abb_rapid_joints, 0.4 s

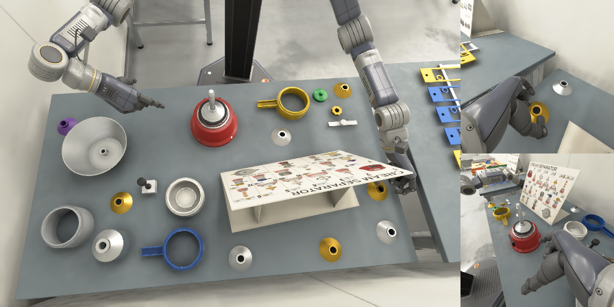R joints 28 68 -37 43 83 -108 -33, 546 -199 172, -53 27 -80, 54 84 -8, 72, tips 15 -12 123, 15 106 124, 6 43 74, -10 40 66, -21 39 59. L joints 50 54 -44 45 17 -40 75, 670 567 41, 59 -17 -79, -27 -96 0, 32, tips 15 -15 108, 16 -80 109, 6 -44 74, -10 -40 66, -22 -39 60. Torso joints 535. Base. Camera 900 96 791, -33 -4 -94, -17 98 2
T_ROB_R: MoveAbsJ [28.5,68.5,-36.6,43.4,83.3,-108.0,-32.9], vmax, fine, tool0;
T_ROB_R: g_MoveTo 71.8;
T_ROB_R: Set_thumb [14.8,-12.4,122.9];
T_ROB_R: Set_index [15.4,105.5,123.5];
T_ROB_R: Set_middle [6.3,43.3,74.0];
T_ROB_R: Set_ring [-9.6,39.8,66.0];
T_ROB_R: Set_little [-21.2,38.7,59.5];
T_ROB_L: MoveAbsJ [50.3,53.5,-44.2,44.7,17.1,-40.0,74.9], vmax, fine, tool0;
T_ROB_L: g_MoveTo 31.9;
T_ROB_L: Set_thumb [15.2,-14.7,108.2];
T_ROB_L: Set_index [15.8,-79.6,109.2];
T_ROB_L: Set_middle [6.4,-43.6,73.7];
T_ROB_L: Set_ring [-9.8,-40.3,65.8];
T_ROB_L: Set_little [-21.5,-39.2,59.6];
Set_torso [535.0];
Set_base [0.0,0.0,0.0];

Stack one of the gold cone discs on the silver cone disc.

T_ROB_R: g_MoveTo 71.9;
T_ROB_R: Set_index [15.5,105.7,123.5];
T_ROB_R: Set_middle [6.3,43.2,73.3];
T_ROB_R: Set_ring [-9.6,39.8,66.2];
T_ROB_R: Set_little [-20.7,38.6,59.5];
T_ROB_L: MoveAbsJ [49.8,52.9,-44.0,43.3,16.5,-38.3,75.1], vmax, fine, tool0;
T_ROB_L: g_MoveTo 26.0;
T_ROB_L: Set_thumb [16.2,-18.7,106.2];
T_ROB_L: Set_index [15.8,-74.6,107.2];
T_ROB_L: Set_middle [6.4,-43.6,73.0];
T_ROB_L: Set_ring [-9.8,-40.3,65.3];
T_ROB_L: Set_little [-21.4,-39.2,59.6];
